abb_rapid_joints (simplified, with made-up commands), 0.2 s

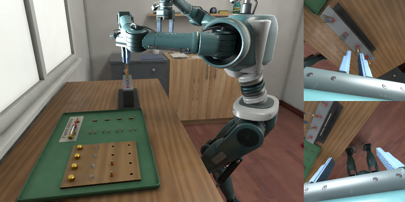R joints 103 10 -68 85 -78 115 -100, 417 -3 331, 0 0 -100, 0 -100 0, 110. L joints 92 27 -77 73 -93 103 -60, 554 162 204, 0 0 -100, 97 -26 0, 20. Torso joints 377. Base. Camera -187 1048 442, 51 -77 -38, -84 -55 0
T_ROB_R: MoveAbsJ [103.1,10.1,-68.0,84.6,-78.3,114.8,-100.4], v10, fine, tool0;
T_ROB_R: g_MoveTo 110.0;
T_ROB_L: MoveAbsJ [91.6,27.5,-77.3,72.7,-92.7,103.3,-59.9], v10, fine, tool0;
T_ROB_L: g_MoveTo 19.6;
Set_torso [377.0];
Set_base [0.0,0.0,0.0];

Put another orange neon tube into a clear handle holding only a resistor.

T_ROB_L: MoveAbsJ [91.2,35.8,-76.3,81.7,-91.1,104.5,-59.0], v300, fine, tool0;
